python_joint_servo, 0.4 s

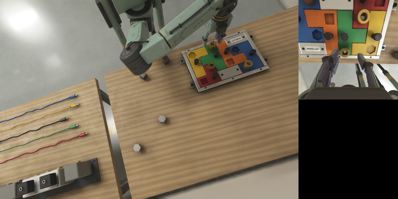R joints 26 115 -63 115 124 -101 104, 504 241 95, 0 0 -100, -9 -100 0, 54. Torso joints 520. Base. Camera 875 -111 769, -33 -3 -94, 38 91 -16
arm.servo_j([0.447, 2.000, -1.107, 2.010, 2.165, -1.760, 1.818])
arm.gripper.move(0.054)
torso.move(0.520)
base.move(0.000, 0.000, 0.000)

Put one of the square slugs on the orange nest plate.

arm.servo_j([0.659, 1.919, -0.939, 2.158, 2.229, -1.842, 1.720])
